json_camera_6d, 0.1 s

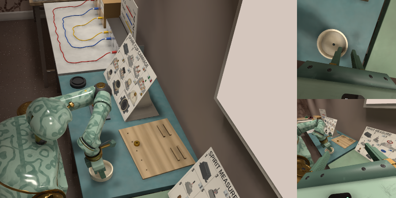R -139 340 1159, 38 -39 84, 92 10 -37, 110. L -198 312 1590, 16 70 70, 31 64 -70, 30. Base. Camera 1347, 8 -76 -65
{"right": {"position": [-0.139, 0.340, 1.159], "rotation": [-0.059, -0.916, -0.397, 0.924, 0.100, -0.369], "gripper": 0.110}, "left": {"position": [-0.198, 0.312, 1.590], "rotation": [0.937, -0.329, 0.120, 0.314, 0.636, -0.705], "gripper": 0.030}, "base": [0.000, 0.000, 0.000]}

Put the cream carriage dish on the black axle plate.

{"right": {"position": [-0.139, 0.340, 1.159], "rotation": [-0.059, -0.916, -0.397, 0.924, 0.100, -0.369], "gripper": 0.110}, "left": {"position": [-0.193, 0.327, 1.603], "rotation": [0.937, -0.329, 0.115, 0.310, 0.634, -0.709], "gripper": 0.030}, "base": [0.000, 0.000, 0.000]}
